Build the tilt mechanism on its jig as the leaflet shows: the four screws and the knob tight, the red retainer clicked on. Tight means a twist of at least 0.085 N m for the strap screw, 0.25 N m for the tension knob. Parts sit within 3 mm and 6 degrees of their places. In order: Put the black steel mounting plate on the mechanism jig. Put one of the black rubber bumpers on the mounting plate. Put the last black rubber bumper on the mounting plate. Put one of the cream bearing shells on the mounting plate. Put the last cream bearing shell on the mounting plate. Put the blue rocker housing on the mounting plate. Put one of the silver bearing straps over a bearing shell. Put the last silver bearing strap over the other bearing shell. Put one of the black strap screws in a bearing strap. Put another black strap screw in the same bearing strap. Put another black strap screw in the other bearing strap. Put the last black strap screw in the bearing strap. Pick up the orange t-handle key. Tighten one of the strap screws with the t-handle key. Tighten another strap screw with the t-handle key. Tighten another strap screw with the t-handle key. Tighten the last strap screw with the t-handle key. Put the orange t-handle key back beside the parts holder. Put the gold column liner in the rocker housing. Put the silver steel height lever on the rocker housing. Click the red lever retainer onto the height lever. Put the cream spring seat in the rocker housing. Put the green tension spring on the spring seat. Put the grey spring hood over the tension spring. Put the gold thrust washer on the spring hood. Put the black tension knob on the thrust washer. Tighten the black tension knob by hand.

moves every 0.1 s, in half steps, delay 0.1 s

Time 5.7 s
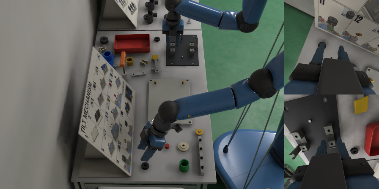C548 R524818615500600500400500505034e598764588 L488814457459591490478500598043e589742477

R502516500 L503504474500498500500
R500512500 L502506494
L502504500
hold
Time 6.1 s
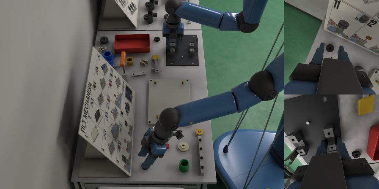C548 R524822615500600500400500505034e599764588 L489815453459591490478500597043e589741474

L500500500
R500498500502502500476
hold
R500500500500500500500
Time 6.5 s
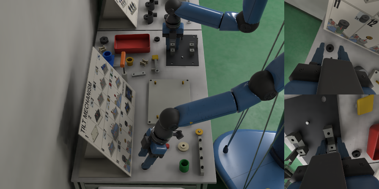C548 R524822615500600501400500506033e599764588 L488815453459591490478500597043e588741474

hold
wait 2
R500498502
R500488502
R500474500
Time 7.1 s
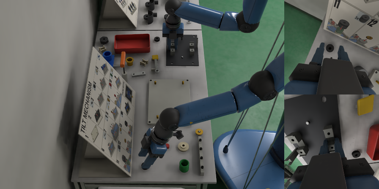C548 R524822615500600500400500506020e599764588 L488815453459591490478500597043e588741474

R498450490
R497434478
R492436456
R487454433
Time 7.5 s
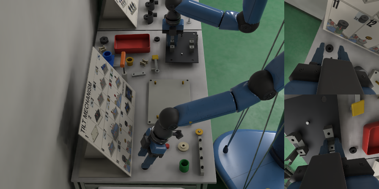C548 R523812612499600501400499506020e599764587 L488815453459591490478500597043e588741474

R482476415
R478490405
R476492399498498496500
R478492399
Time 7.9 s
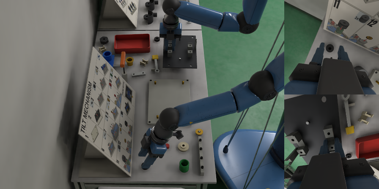C548 R519809596499600501400499506020e598764586 L488815453459591490478500597043e588741474

R480492399
R478492399498498498500
R478492399
R478492399
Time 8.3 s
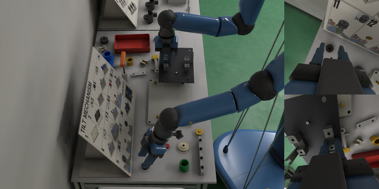C548 R513809571499600501400499506020e591763582 L488815453459591490478500597043e588741474

R478492399498498496500
R478492401
R478492403
R480492407
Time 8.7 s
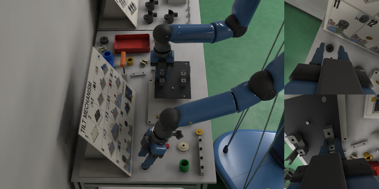C548 R508809552499600501400499505020e584761577 L488815453459591490478500597043e588741474

R485492423
R490494446
R495502470498498498500
R499506488
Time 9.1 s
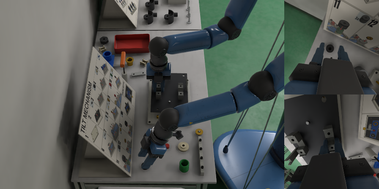C548 R504810534499600501400499505020e576758570 L488815452459591490478500597043e588741474

R502504500
R502498500
hold
R502492500498500496500
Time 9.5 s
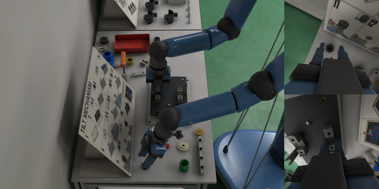C548 R504812533499600500400499504020e576758570 L488815453459591490478500597043e588741474

R502492500498500494500
hold
hold
hold
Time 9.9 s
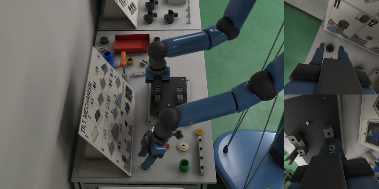C548 R504812533500600500400500504020e576758569 L488815453459591490478500597043e588741474

hold
R506490500 L504496500
R506488498
R506490498
L504498500
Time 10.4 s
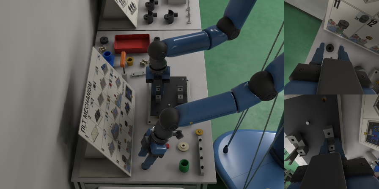C548 R504812533500600500400500504020e576758569 L488815453459591490478500597043e589741474

hold
hold
R502494500500500496500
R504496502
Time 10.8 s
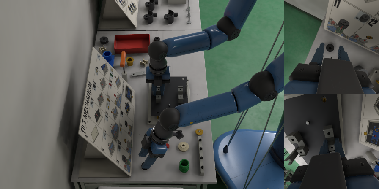C548 R505812533500600500400500504020e576758569 L489815453459591490478500597043e589742474

R504500500498500496500
R502502500
R502506500
R502508500
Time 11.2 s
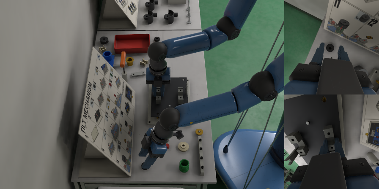C548 R505814533501600500400501504020e576758570 L489815453459591490478500597043e589742474

R504506500500500496500
R504502500
R502498500
hold
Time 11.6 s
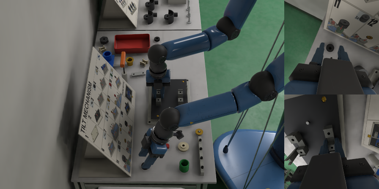C548 R505817533501600500400501504020e576758569 L489815452459591490478500597043e589742474

hold
R504496500 L502506498
R504502500 L502514496500502502500
R504502500 L502520496
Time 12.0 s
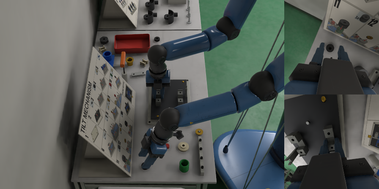C548 R505817533501600500400501504020e576758569 L489816452459591490478500598043e589741473

R502506500500500500515 L502522498
R502502500500500500507 L502516500500500500500
L502510502500500500474
hold
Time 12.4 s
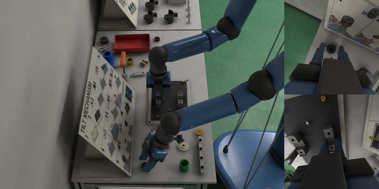C548 R505819533500600500400500504024e576758569 L489820452458590491478500598043e587740473

hold
L500500500
hold
hold
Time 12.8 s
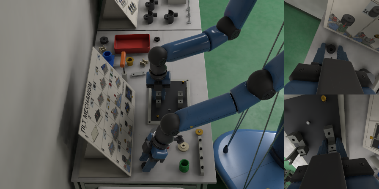C548 R505819533501600500400501504027e576758569 L489821452458590491478500598028e587739473

L502496500
L502484502
R500496500 L502468506
R502482502 L509448524500502500500
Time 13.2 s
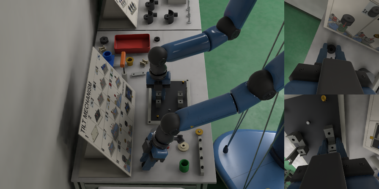C548 R505819533501600500400501504027e576758569 L489819452458590491478500598027e589741474

R500466502 L520440549500504500500
R498452508498502500500 L531458577500508500500
R491446520498504500515 L540480600500510500500
R478464547496510500500 L543494610500512500500
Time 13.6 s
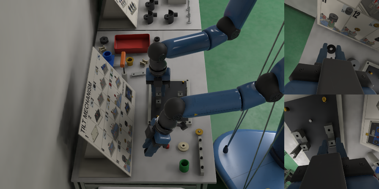C548 R504810534501600499400501505027e575758570 L494809465458590492483500599027e600750481

R465488575494518500500 L543500612500516498500
R460500598490526502500 L543502612500518498500
R461500612488532503500 L543502612500516500500
R469500619486536505500 L545500612502514500500
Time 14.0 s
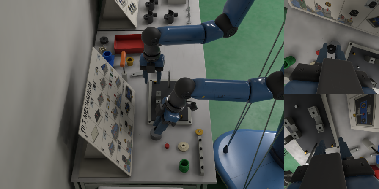C548 R498807549500600494402501518042e574758575 L503808487458590496493501600027e608755487

R477498621484540505500 L544500608502514500500
R485498623484542507500 L538506592500510498500
R493500622486542509500 L529512573500506498500
R501500622488542509500 L518520545502504500500
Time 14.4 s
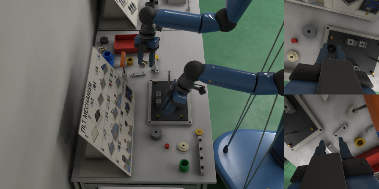C548 R492807580491598482413501550042e577760588 L513809512458591500503501600027e616758494

R511500623488544509500 L507524518
R521500619490544512500 L502518504
R529500617491540514500 L500508500
R539500616492536512500
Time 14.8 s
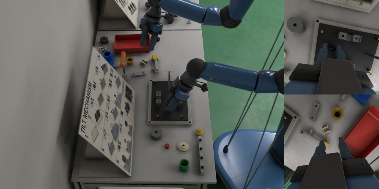C548 R495807607476594478434501575042e585762594 L514814516458591502504500600027e617758494

R543502610494532510500
R540516592496524508500
R533530567498516506500
R520534539500508504500 L500500500
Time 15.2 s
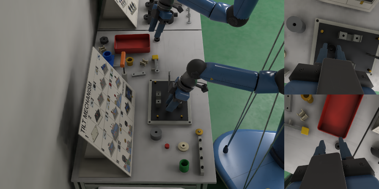C548 R503809627465591479451501587042e590762596 L514814516458591502504500600027e617758494

R507530514
R502518502
hold
hold
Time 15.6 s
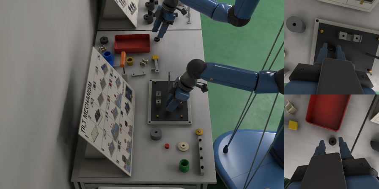C548 R506815633462590480454500589042e592763596 L514814516458591502504500600027e617758494

hold
hold
R500500500
R498502500 L498500500
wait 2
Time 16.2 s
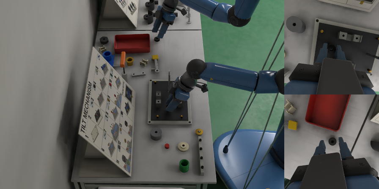C548 R506815633462591480454500589042e592763596 L514814516458591502504500600027e616758494

R500498500
hold
L500500500
L500502498
L500504498
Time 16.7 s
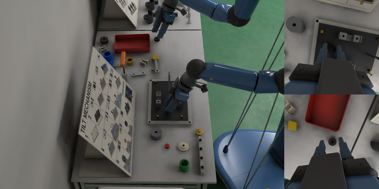C548 R505815633463591480454500589042e591763596 L514814516458591502504500600027e616758494

L500506500
L500508500
L502510500
R500500500 L502512500
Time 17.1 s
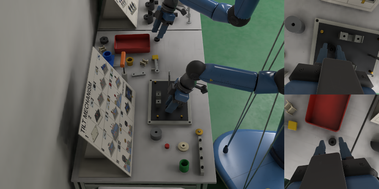C548 R505815633463591480454500589042e591763596 L514816516458591502504500600027e616758494

L502512500
L498508500
hold
hold
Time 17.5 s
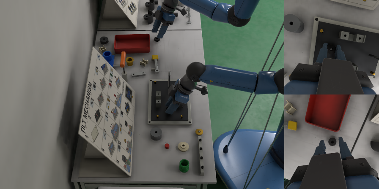C548 R505815633462591480454500589042e591763596 L514817516457590502504500600027e616758494

R496508498 L500504500500500500514
R494516498 L500504500500500500508
R496522500
R498524500
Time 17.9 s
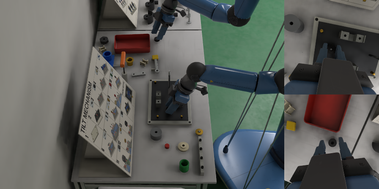C548 R505818632463591480454500589042e591763597 L514817516457590502504500600027e616758494

R500518500
R500512500500500500475 L500498500
L500484500
L500468496
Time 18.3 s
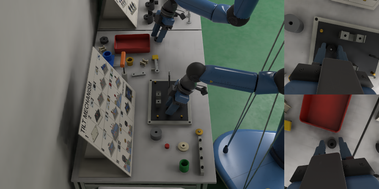C548 R505821632463591480454500589042e591763597 L514816516457590502504500600035e616758494

L507452484
L515444467
L527460437
L536484411
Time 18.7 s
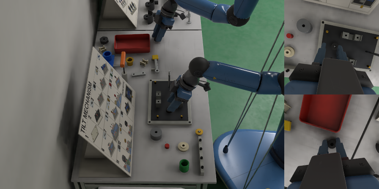C548 R505821632463591480454500589026e591763597 L517806508457590502504500600035e621760491

L542496398
R500496498 L544498394
R500482498 L547500392
R502466494 L544502394
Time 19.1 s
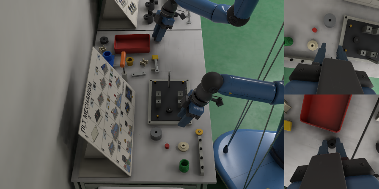C548 R505820632463591480454500589026e591763596 L527806485457590502504499600035e632763485

R503440472 L542500400
R506420444 L538500408
R512412414500500500500 L529500431
R513410390 L518500457
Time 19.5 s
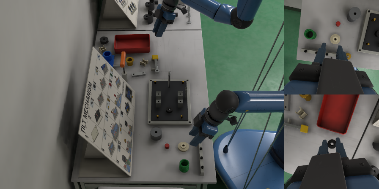C548 R506804621462591481454500589026e596764591 L535806465457590502504499600035e637764483

R515418381 L509500480
R515432379
R515458379
R515484379
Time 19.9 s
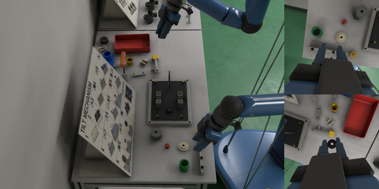C548 R509790597462591481454499589026e602764587 L537806463457590502504500600035e638764483

R515496379
R515498377
R515500377
R515500381
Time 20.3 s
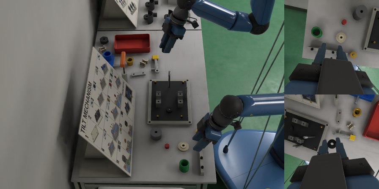C548 R513788567462591481454499589026e609765585 L537806463457590502504500600035e638764483

R514502397
R512504416
R506512448
R503518476
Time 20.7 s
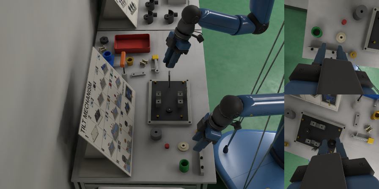C548 R515790549462591481454500589026e608765586 L536806463457590502504500600035e638764483

R502514492
R500508500
hold
hold
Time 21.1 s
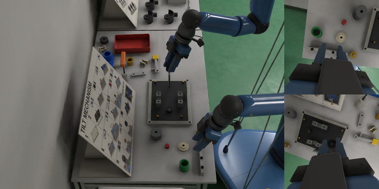C548 R515792549462591480454500589026e609765586 L537806463457590502504500600035e638764483

hold
R502502498
R502504498
R502506500
R502508500
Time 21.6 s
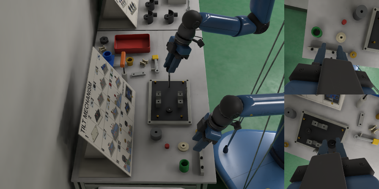C548 R516793548463591480454500589026e609765586 L537806463457590502504500600035e638764483

R500512500
R500512500
R500512500
R500508500
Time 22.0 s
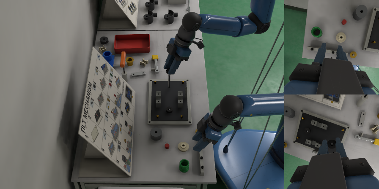C548 R516795548462591480454500589026e610765586 L537806463457590502504500600035e638764483

hold
hold
R500506500
R500514500
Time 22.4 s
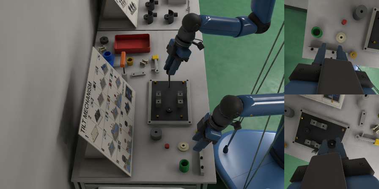C548 R516796548462591480454500589026e610765586 L537806463457590502504500600035e638764483

R500522500
R500530500
R502540500
R502552500
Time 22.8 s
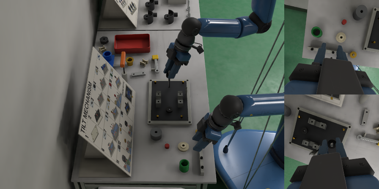C548 R516803548463591480454500589026e611764587 L537806463457590502504500600035e638764483

R502556502
R502556502
R500544500
R500528500
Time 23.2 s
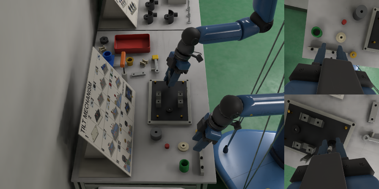C548 R516814548462591480454500589026e613764587 L537806463457590502504500600035e638764483

R500516500
R500510500500500500515
R500506500500500500509
hold
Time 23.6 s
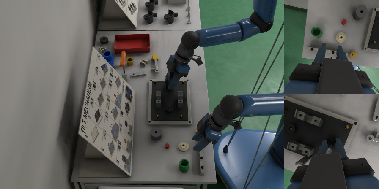C548 R516817548462591480454500589026e613764587 L537806463457590502504500600035e638764483

hold
hold
R500500500
R500498500
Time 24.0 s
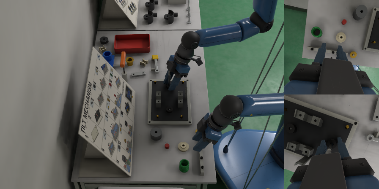C548 R516818548463591480454500589035e613764587 L537806463457590502504500600035e638764483

R500484500
R500464500
R500440500
R500420500
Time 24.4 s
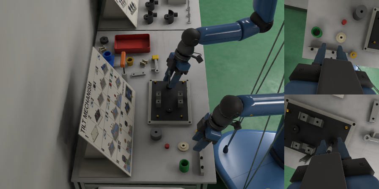C548 R516810548462591480454500589035e613764587 L536806463457590502504500600035e638764483

R500412500
R498414500
R494428510502496496500
R485450523504492494505
